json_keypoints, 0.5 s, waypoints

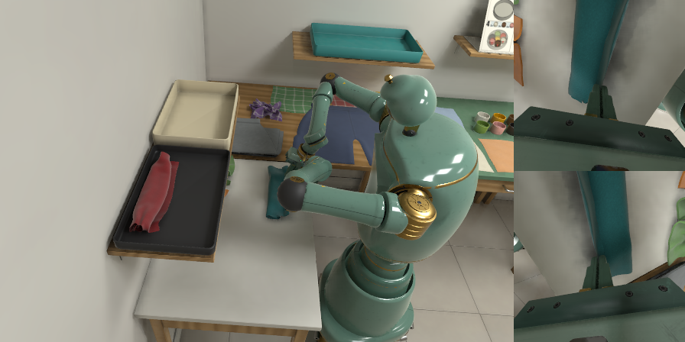R 447 -147 34, 39 7 -92, 90 16 40, 2. L 424 17 33, 39 7 -92, -90 -15 -40, 2. Base. Camera 401 932 1028, 12 -73 -68, -98 -21 5
{"right": {"points": [399.9, -154.8, 143.8, 437.2, -148.4, 29.4, 457.1, -145.0, 38.2]}, "left": {"points": [376.7, 8.4, 143.4, 414.1, 15.2, 29.1, 433.9, 18.6, 37.9]}, "base": [0.0, 0.0, 0.000]}

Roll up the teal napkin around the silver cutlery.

{"right": {"points": [401.1, -154.7, 134.1, 430.5, -149.3, 17.3, 451.8, -145.6, 25.1]}, "left": {"points": [377.3, 9.8, 133.5, 407.3, 15.1, 16.9, 427.8, 18.6, 24.4]}, "base": [-0.3, -0.5, 0.000]}
